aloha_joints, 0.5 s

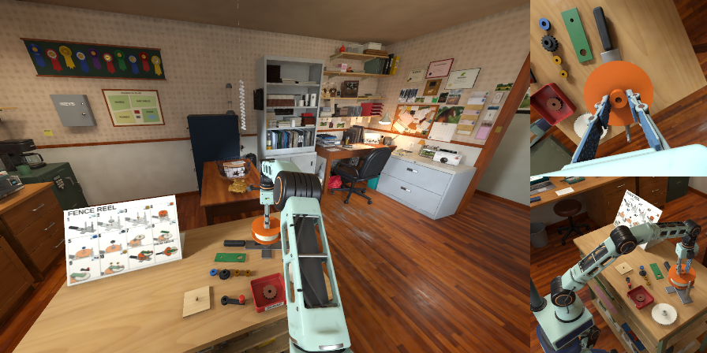R joints 23 50 12 57 -9 75 102, 641 -192 152, 0 0 -100, 91 -41 0, 35. Torso joints 330. Camera 5 98 683, 84 -37 -39, -40 -92 0
[0.407, 0.865, 0.212, 0.990, -0.165, 1.302, 1.774, 0.26, 0.330]

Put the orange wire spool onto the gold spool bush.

[0.405, 0.890, 0.202, 1.039, -0.165, 1.227, 1.777, 0.16, 0.330]
